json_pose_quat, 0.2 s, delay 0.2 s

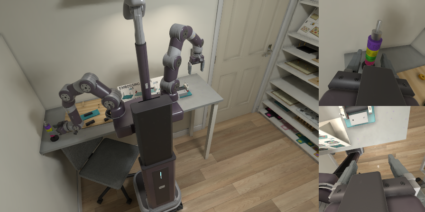R 230 -470 330, 0 0 -100, 0 -100 0, 94. L 265 647 101, 39 88 -28, 91 -41 0, 57. Base. Camera -910 196 1094, 73 -23 -65, -34 -94 -5
{"right": {"position": [0.230, -0.470, 0.330], "rotation": [0.000, 1.000, 0.000, 0.000], "gripper": 0.094}, "left": {"position": [0.265, 0.647, 0.101], "rotation": [0.328, -0.671, -0.435, -0.503], "gripper": 0.057}, "base": [0.000, 0.000, 0.000]}

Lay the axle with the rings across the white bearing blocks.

{"left": {"position": [0.270, 0.656, 0.098]}}
